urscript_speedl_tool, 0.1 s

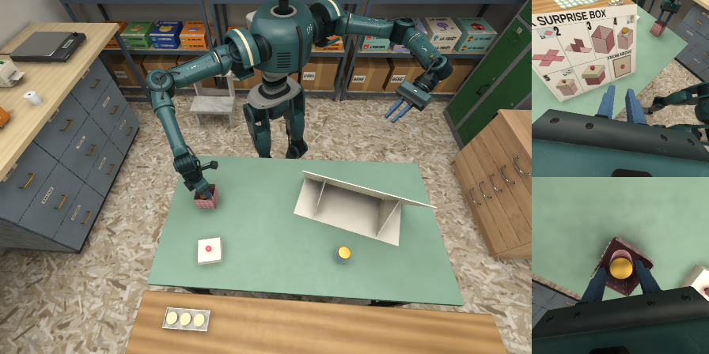R -275 862 492, 6 100 6, 66 0 -75, 50. L 444 638 665, -64 64 -42, -55 1 84, 20. Base. Camera 1805, -2 84 54, 100 3 0

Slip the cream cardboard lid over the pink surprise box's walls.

speedl(in_tool([-0.002, 0.023, -0.097, -0.10, 0.05, 0.17]), a=5) # right
rq_move(138) # right
speedl(in_tool([0.000, 0.000, 0.000, 0.00, 0.00, 0.00]), a=5) # left
rq_move(208) # left
set_base([0.000, 0.000, 0.00])
